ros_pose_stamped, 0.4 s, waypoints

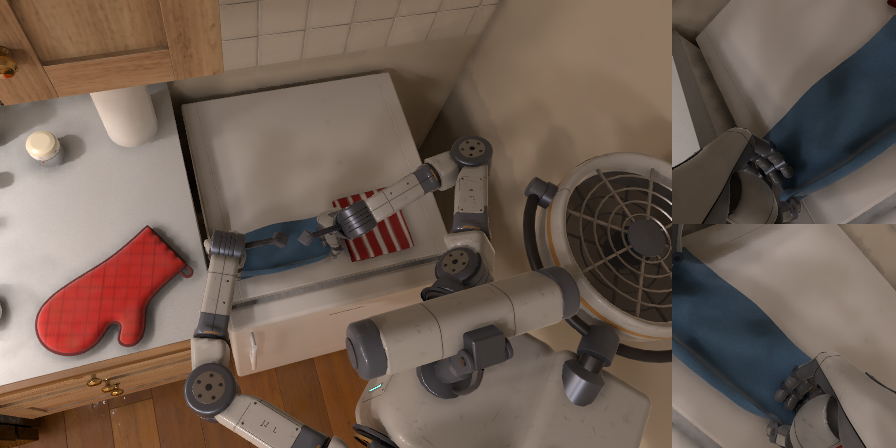R 302 -220 23, -29 23 -93, 73 -57 -37, 21, tips 15 29 124, 21 65 125, 4 64 125, -13 64 121, -28 66 109. L 455 -66 25, -26 28 -93, -63 68 38, 21, tips 15 -29 124, 21 -65 125, 4 -65 125, -12 -64 122, -28 -65 109. Camera 228 232 1252, 7 -38 -92, -86 -48 14
right_pose: {position: {x: 0.3017, y: -0.2202, z: 0.0234}, orientation: {x: -0.884, y: -0.429, z: 0.082, w: 0.170}}
right_gripper: {position: 0.0207}
right_thumb: {thumb_x: 0.0154, thumb_y: 0.0290, thumb_z: 0.1241}
right_index: {index_x: 0.0210, index_y: 0.0652, index_z: 0.1251}
right_middle: {middle_x: 0.0041, middle_y: 0.0641, middle_z: 0.1250}
right_ring: {ring_x: -0.0130, ring_y: 0.0641, ring_z: 0.1211}
right_little: {little_x: -0.0278, little_y: 0.0660, little_z: 0.1093}
left_pose: {position: {x: 0.4545, y: -0.0663, z: 0.0250}, orientation: {x: 0.358, y: -0.913, z: -0.181, w: 0.069}}
left_gripper: {position: 0.0211}
left_thumb: {thumb_x: 0.0149, thumb_y: -0.0290, thumb_z: 0.1241}
left_index: {index_x: 0.0211, index_y: -0.0653, index_z: 0.1249}
left_middle: {middle_x: 0.0038, middle_y: -0.0649, middle_z: 0.1253}
left_ring: {ring_x: -0.0125, ring_y: -0.0641, ring_z: 0.1218}
left_little: {little_x: -0.0279, little_y: -0.0650, little_z: 0.1092}

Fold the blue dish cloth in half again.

right_pose: {position: {x: 0.3039, y: -0.2223, z: 0.0305}, orientation: {x: -0.884, y: -0.429, z: 0.082, w: 0.169}}
right_gripper: {position: 0.0301}
right_thumb: {thumb_x: 0.0154, thumb_y: 0.0208, thumb_z: 0.1240}
right_index: {index_x: 0.0209, index_y: 0.0725, index_z: 0.1253}
right_middle: {middle_x: 0.0041, middle_y: 0.0723, middle_z: 0.1250}
right_ring: {ring_x: -0.0120, ring_y: 0.0724, ring_z: 0.1211}
right_little: {little_x: -0.0279, little_y: 0.0746, little_z: 0.1089}
left_pose: {position: {x: 0.4523, y: -0.0642, z: 0.0270}, orientation: {x: 0.358, y: -0.914, z: -0.180, w: 0.069}}
left_gripper: {position: 0.0203}
left_thumb: {thumb_x: 0.0149, thumb_y: -0.0283, thumb_z: 0.1244}
left_index: {index_x: 0.0211, index_y: -0.0647, index_z: 0.1251}
left_middle: {middle_x: 0.0037, middle_y: -0.0648, middle_z: 0.1256}
left_ring: {ring_x: -0.0125, ring_y: -0.0645, ring_z: 0.1218}
left_little: {little_x: -0.0277, little_y: -0.0664, little_z: 0.1091}
